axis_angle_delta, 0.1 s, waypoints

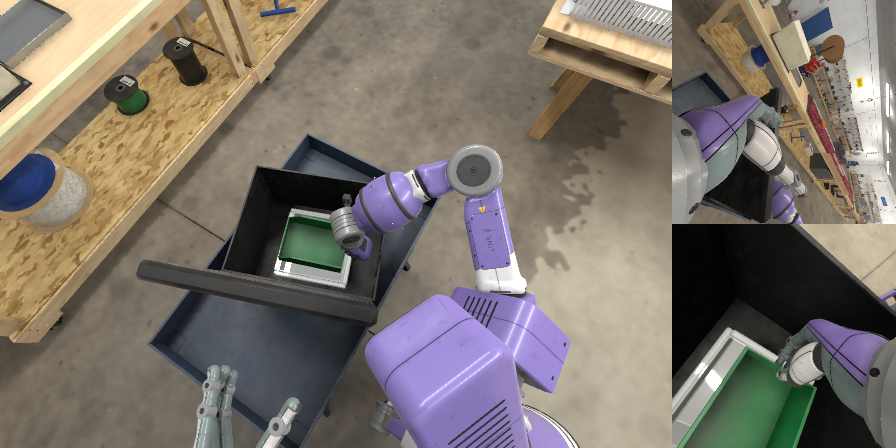R 478 -254 836, 50 17 -85, -80 -28 -52, 1, tips 14 42 124, 24 57 123, 6 58 124, -10 43 56. L 384 75 1357, 28 -96 1, -87 -25 44, 96, tips 15 12 123, 21 -106 124, 4 -106 125, -13 -107 122. Camera 303 -18 1762, 24 -29 -93, -85 -52 -6

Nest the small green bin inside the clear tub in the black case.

right position: 0.0 0.0 -1.5; rotation: -0.36 0.93 -0.01 4.4; gripper: 0.0; thumb: 0.1 1.4 -0.5; index: -0.1 -0.5 -0.1; middle: -0.1 -0.9 -0.4; ring: 0.0 -0.1 0.1
left position: 0.1 -0.1 0.0; rotation: 0.63 0.15 -0.76 0.1
